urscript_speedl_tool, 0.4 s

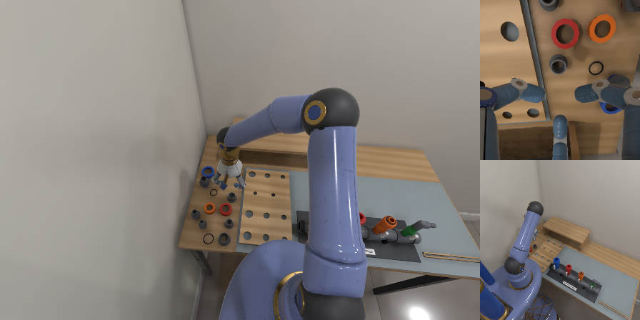R -37 712 446, -1 100 2, -75 -2 66, 39, tips 0 -28 132, 24 14 132, -23 14 133. Base. Camera 843, 0 79 62, 100 0 0

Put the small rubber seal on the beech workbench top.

speedl(in_tool([-0.093, -0.216, -0.050, 0.00, 0.00, -0.04]), a=5)
rq_move(185)
set_thumb([0.000, 0.000, 0.000])
set_index([0.000, 0.000, 0.000])
set_middle([0.000, 0.000, 0.000])
set_base([0.000, 0.000, 0.000])
